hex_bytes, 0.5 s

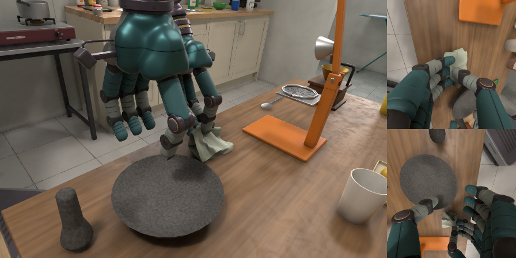R -70 278 430, 0 100 0, -71 0 70, 78, tips 0 -55 232, 37 52 235, 0 51 234, -37 52 235. L 46 341 595, 33 89 -32, 63 -46 -62, 0, tips 0 15 231, 37 -2 233, 0 -12 238, -37 -5 234. Camera 399, 4 52 86, 100 -7 0

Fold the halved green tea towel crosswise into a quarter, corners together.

8008008008008008009CB8008008008008008008008008008008008007FE6D985F800800800FF7800800800800800800800800800800800800
